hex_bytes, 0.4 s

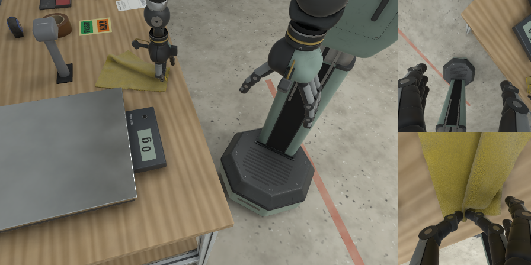R -110 649 718, -1 100 0, 14 0 99, 1, tips 0 -11 145, 23 78 145, 0 8 147, -23 78 145. L 181 399 373, 0 100 0, -87 0 49, 126, tips 0 76 145, 23 -74 147, 0 -74 147, -23 -74 147. Camera 1566, 3 81 58, 100 -4 0

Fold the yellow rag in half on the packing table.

8007FD7F7800800800E178006D18438009067628009A887B80091B7528007FF800800800800000800800800800800800800800800800800800
